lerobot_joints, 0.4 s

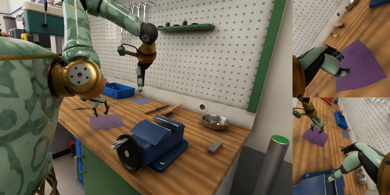R joints 154 -19 -78 133 -108 71 72, 277 -322 1132, 0 0 -100, 100 0 0, 81, tips 13 -10 103, 18 89 104, 3 90 105. L joints 85 -8 72 51 90 32 -171, 478 -127 931, 6 -6 -100, -58 81 -9, 36, tips 13 -15 104, 18 -63 105, 4 -64 105. Torso joints 747. Camera -299 -312 1254, 96 -6 -27, -4 -100 6
{"right_j1.pos": 154.4, "right_j2.pos": -18.6, "right_j3.pos": -78.2, "right_j4.pos": 132.6, "right_j5.pos": -108.0, "right_j6.pos": 71.2, "right_j7.pos": 71.7, "right_grip.pos": 100, "right_thumb_x.pos": 12.6, "right_thumb_y.pos": -10.3, "right_thumb_z.pos": 103.3, "right_index_x.pos": 17.8, "right_index_y.pos": 89.0, "right_index_z.pos": 104.3, "right_middle_x.pos": 3.4, "right_middle_y.pos": 89.6, "right_middle_z.pos": 105.3, "left_j1.pos": 85.0, "left_j2.pos": -7.6, "left_j3.pos": 72.2, "left_j4.pos": 51.5, "left_j5.pos": 89.9, "left_j6.pos": 31.7, "left_j7.pos": -171.5, "left_grip.pos": 44, "left_thumb_x.pos": 12.8, "left_thumb_y.pos": -15.1, "left_thumb_z.pos": 104.4, "left_index_x.pos": 17.6, "left_index_y.pos": -63.2, "left_index_z.pos": 105.3, "left_middle_x.pos": 3.7, "left_middle_y.pos": -63.9, "left_middle_z.pos": 104.8, "t1.pos": 746.7}

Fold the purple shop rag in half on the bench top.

{"right_j1.pos": 154.4, "right_j2.pos": -18.7, "right_j3.pos": -78.2, "right_j4.pos": 132.7, "right_j5.pos": -108.0, "right_j6.pos": 71.2, "right_j7.pos": 71.7, "right_grip.pos": 100, "right_thumb_x.pos": 12.6, "right_thumb_y.pos": -10.3, "right_thumb_z.pos": 103.3, "right_index_x.pos": 17.8, "right_index_y.pos": 89.0, "right_index_z.pos": 104.3, "right_middle_x.pos": 3.4, "right_middle_y.pos": 89.6, "right_middle_z.pos": 105.3, "left_j1.pos": 85.8, "left_j2.pos": -6.5, "left_j3.pos": 71.3, "left_j4.pos": 54.1, "left_j5.pos": 88.6, "left_j6.pos": 31.2, "left_j7.pos": -168.8, "left_grip.pos": 44, "left_thumb_x.pos": 12.8, "left_thumb_y.pos": -15.1, "left_thumb_z.pos": 104.3, "left_index_x.pos": 17.5, "left_index_y.pos": -63.4, "left_index_z.pos": 105.3, "left_middle_x.pos": 3.7, "left_middle_y.pos": -63.2, "left_middle_z.pos": 105.3, "t1.pos": 746.7}
